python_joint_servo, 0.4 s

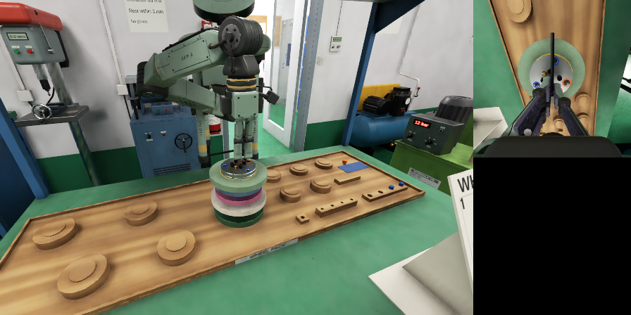R joints 51 112 -71 96 115 -104 133, 697 21 191, 0 1 -100, -99 -16 -1, 4. Torso joints 615. Base. Camera 1175 -23 418, -89 6 -45, 7 100 -1
arm.servo_j([0.886, 1.959, -1.245, 1.676, 2.007, -1.821, 2.319])
arm.gripper.move(0.004)
torso.move(0.615)
base.move(0.000, 0.000, 0.000)

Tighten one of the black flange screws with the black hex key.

arm.servo_j([0.845, 1.902, -1.207, 1.659, 1.951, -1.881, 1.449])
arm.gripper.move(0.000)
